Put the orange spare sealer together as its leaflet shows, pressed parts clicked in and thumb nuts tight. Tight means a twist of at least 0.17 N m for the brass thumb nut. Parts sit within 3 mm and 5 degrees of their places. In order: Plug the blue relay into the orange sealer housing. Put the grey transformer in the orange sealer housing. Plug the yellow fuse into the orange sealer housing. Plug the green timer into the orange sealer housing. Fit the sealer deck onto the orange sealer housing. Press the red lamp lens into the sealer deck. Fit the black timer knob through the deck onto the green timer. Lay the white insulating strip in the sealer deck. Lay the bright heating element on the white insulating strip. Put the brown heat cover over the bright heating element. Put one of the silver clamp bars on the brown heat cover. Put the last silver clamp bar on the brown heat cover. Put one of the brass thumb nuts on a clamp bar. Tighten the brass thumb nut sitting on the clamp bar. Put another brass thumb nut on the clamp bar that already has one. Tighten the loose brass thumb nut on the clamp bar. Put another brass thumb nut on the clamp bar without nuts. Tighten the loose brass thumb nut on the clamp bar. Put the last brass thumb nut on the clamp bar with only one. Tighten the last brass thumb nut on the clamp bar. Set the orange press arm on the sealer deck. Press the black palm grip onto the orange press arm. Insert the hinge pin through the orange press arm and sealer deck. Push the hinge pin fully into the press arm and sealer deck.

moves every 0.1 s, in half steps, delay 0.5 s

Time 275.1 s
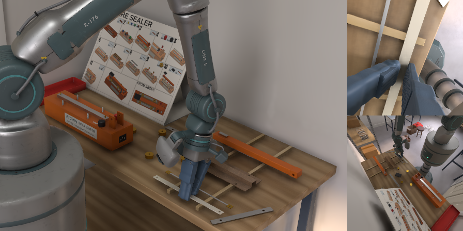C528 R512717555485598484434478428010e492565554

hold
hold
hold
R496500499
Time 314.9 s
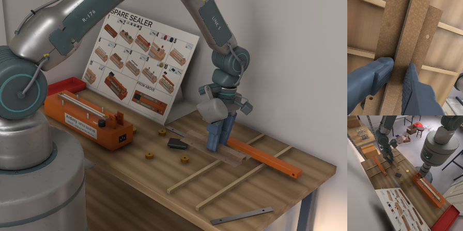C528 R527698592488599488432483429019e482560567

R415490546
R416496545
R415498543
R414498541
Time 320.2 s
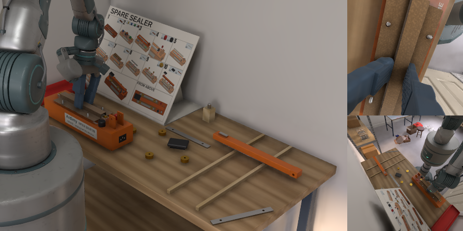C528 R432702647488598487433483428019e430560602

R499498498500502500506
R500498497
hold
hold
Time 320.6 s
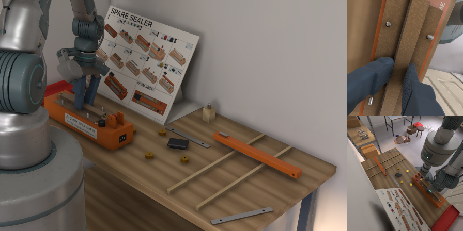C528 R433702647488598487433483428019e430560602

hold
hold
hold
R499488496
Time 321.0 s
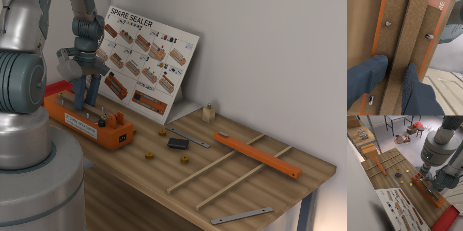C528 R432703647488598487432483429025e430560602

R499480496
R498474497
R498476497
R498484497
hold
R500496497
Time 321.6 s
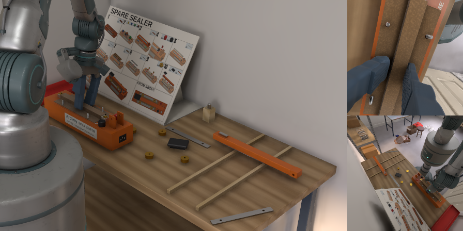C528 R432701647488598487432483429025e430559601

hold
R502494496500500500503
R509478488500500500503
R519460478500500500496
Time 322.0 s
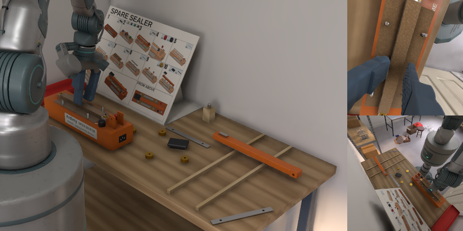C528 R432698647488598487432482429025e429557600

R540446460500506500500
R556448445500514500492
R571466435500524500500
R578486431500530500500
R581496429500532500500
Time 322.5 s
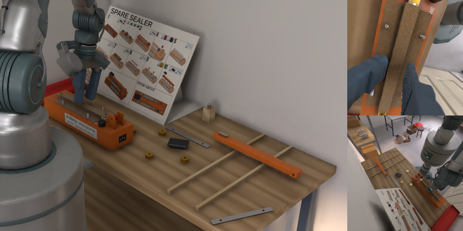C528 R433695646488598487432482429028e430556599

R580496430500534500497
R579496428497534500500
R581498428498534499500
R580500429498534499500
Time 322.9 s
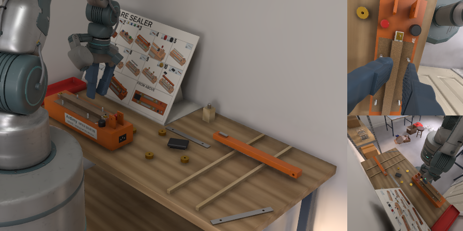C528 R446687634486598489424483438020e435548588

R577502429498536499500
R573506432498536499500
R571508433500536500503
R568510435500538500500
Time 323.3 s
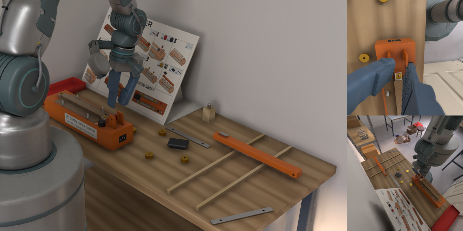C528 R462687620483598493411482458017e446544580

R566510436498538499497
R565510436498538498500
R566510437498538498500
R565512437500538500500
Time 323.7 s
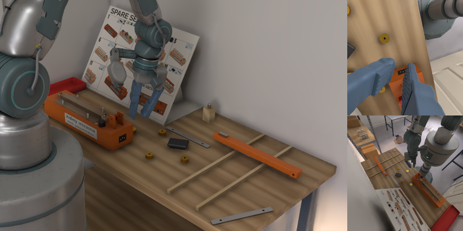C528 R480688605481598498403481485019e458544570

R566512436500536500500
R566512436500536500500
R564510435498538498500
R563512437498538498500
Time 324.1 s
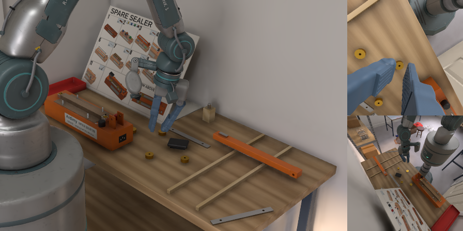C528 R494691592481598503403481512016e467545562

R564510437499536498500
R565510436500536500500
R566508434500538500500
R566510434498538501500
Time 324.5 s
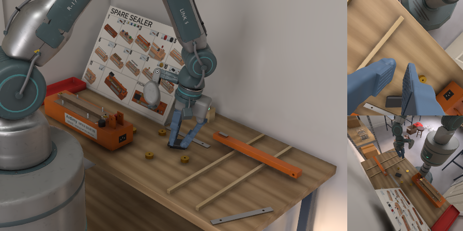C528 R508694578482598508410480538016e477548553

R565512437497538499500
R564512438499538498500
R562512436499536498500
R561516437499536499500
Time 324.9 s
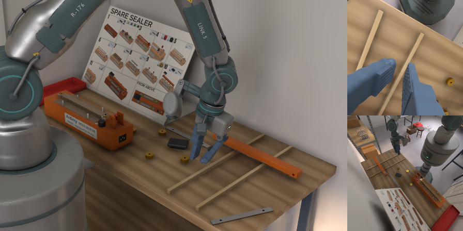C528 R522696565484598513423479560016e484552543

R559524443499534499500
R545534457498526499500
R530542470498518499500
R521544480499514497500
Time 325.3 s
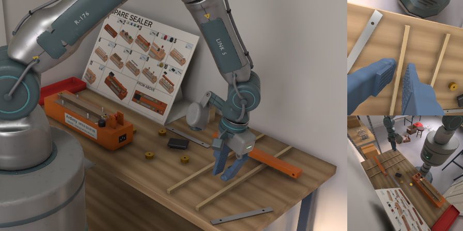C528 R536699552488598517442479579016e491557534

R514542485501512498500
R509532489501508498500
R507522492
R504510498498502499500
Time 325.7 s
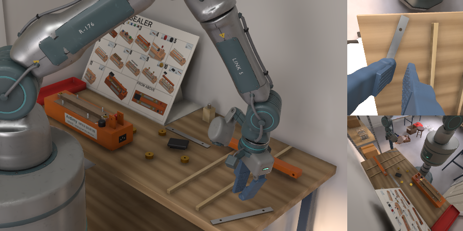C528 R546706542491598518459480589016e498564528

hold
hold
hold
hold
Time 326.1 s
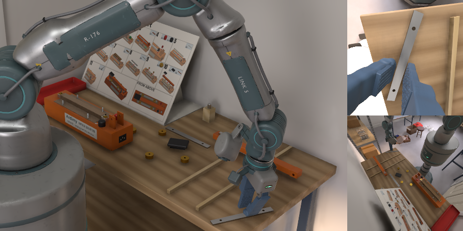C528 R549714540492598519464479591016e502570526

hold
R495496502
R494496503
hold
R497498501
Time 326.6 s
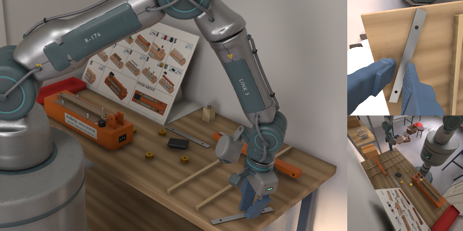C528 R549714540492598519465480591016e502571526

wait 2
R498508499
R498518499
R498520499
R498514499
hold
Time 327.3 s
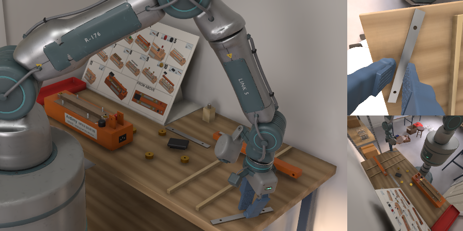C528 R549714540492598519465480591016e502571526

R497502501
hold
hold
R492502498
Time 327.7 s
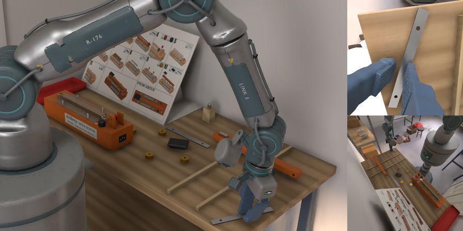C528 R549718540492598519465480591016e504574526

R484502496
R474502493
R471502491
R469502490
R469502490
R468502491
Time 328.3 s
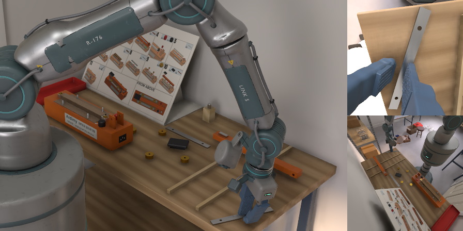C528 R548718539492598519465480591016e504573526

R468502491
R469502490
R467502489
R469502490
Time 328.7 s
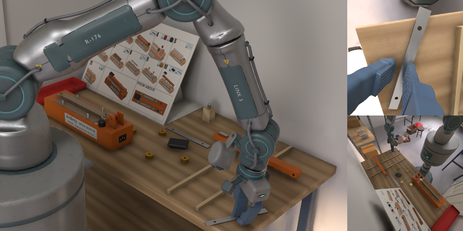C528 R544718537493598519465480591016e502571525

R469502490
R474502493
R480502496
R488502498
